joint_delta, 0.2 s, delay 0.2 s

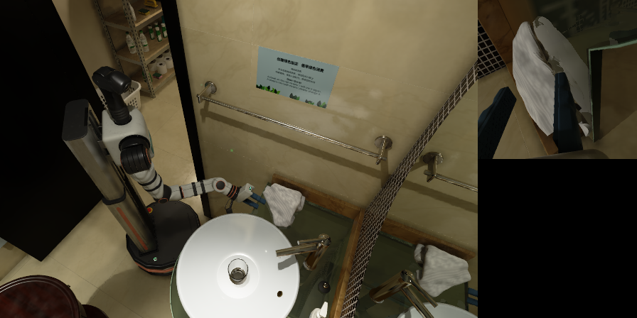R joints 3 0 85 -49 -43 -31, 523 -311 36, 72 -51 -47, -38 27 -88, 56. Torso joints 746. Camera 239 -904 1180, 20 60 -77, 95 -31 0

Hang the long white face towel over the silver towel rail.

R509511484521520486504
